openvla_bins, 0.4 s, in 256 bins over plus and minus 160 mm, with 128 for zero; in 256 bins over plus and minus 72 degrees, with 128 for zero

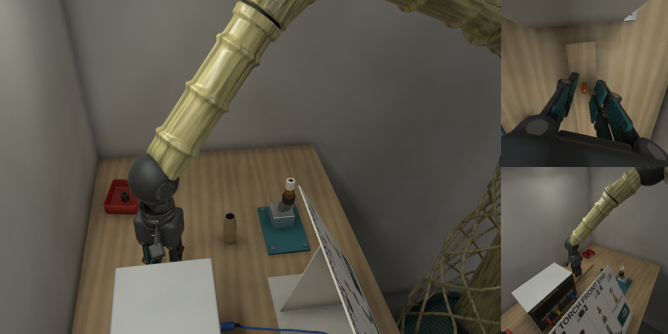R -176 199 900, -4 77 63, -98 -15 12, 30. Base. Camera 785, 4 -77 -63

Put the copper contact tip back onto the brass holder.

127 137 135 128 128 128 68 128 128 128
